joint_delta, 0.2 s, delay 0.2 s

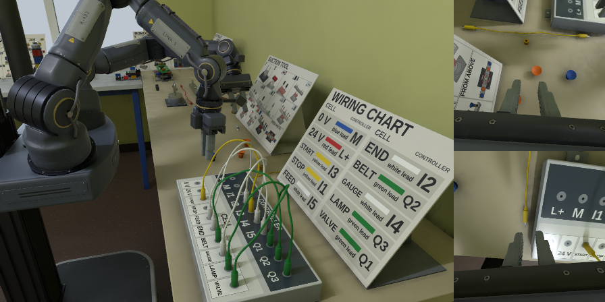R joints -53 58 -70 108 39 54 -41, 425 -186 885, -7 -3 -100, 21 -98 1, 19. L joints 30 72 71 74 -51 64 -56, 588 49 923, 3 -64 -77, -100 -4 0, 26. Torso joints 504. Base. Camera 276 -983 1267, 23 88 -42, 97 -25 0

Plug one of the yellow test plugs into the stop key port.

R545582513395462642565500 L500501500500500499499500 T501 B500500500
